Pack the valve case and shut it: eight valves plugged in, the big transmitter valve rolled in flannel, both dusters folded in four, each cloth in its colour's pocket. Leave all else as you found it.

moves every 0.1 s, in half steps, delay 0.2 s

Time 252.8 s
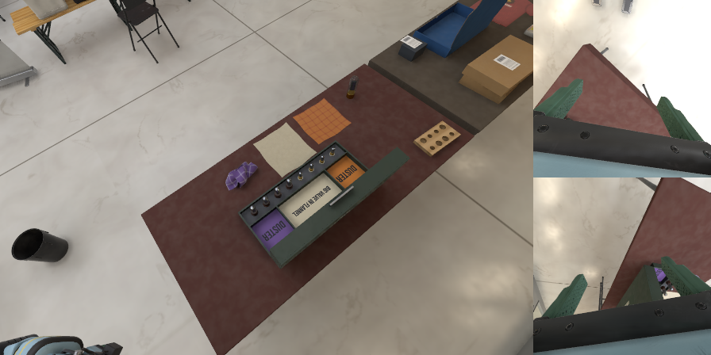C563 R476710190513594532407500538110e519668114 L382711217500600500407500537110e313690220

B501535450
B501534451
B501533453
B501531456
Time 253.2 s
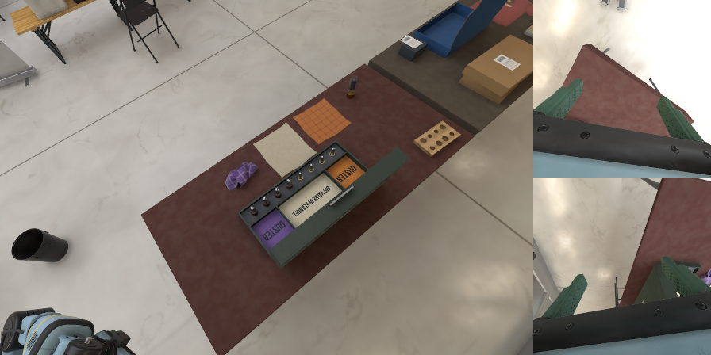C563 R473710181517594530414500552110e504668100 L385711223500600500414500551110e317690237

B501530458
B501529460
B501527461
B501525464
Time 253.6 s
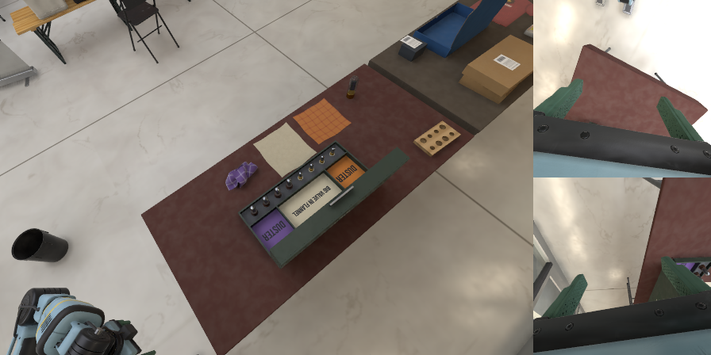C563 R469710175521594527422500563110e489668090 L388711228500600500422500562110e322690251

B501523467
B501522470
B501520472
B500517475
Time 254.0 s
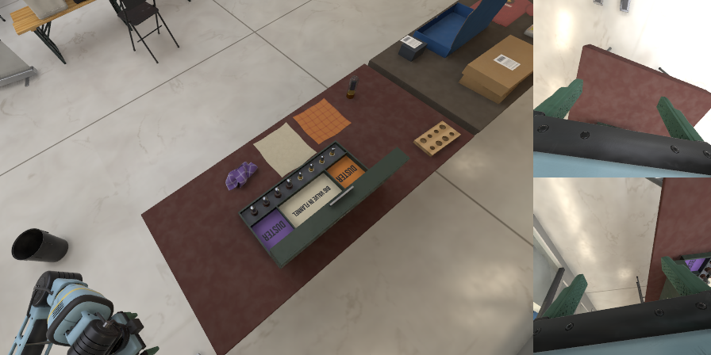C563 R466710170524594524430500571110e477668083 L391711232500600500429500571110e328690261

B500515478
B500513482
B500511485
B500509487
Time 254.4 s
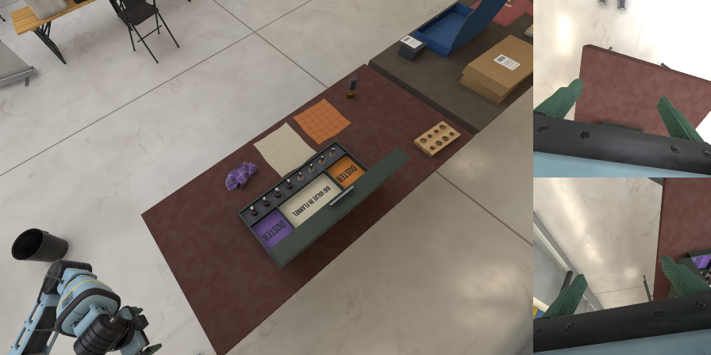C563 R463710166526594522435500576110e467668079 L393711234500600500435500576110e333690268

B500507490
B500505494
hold
hold
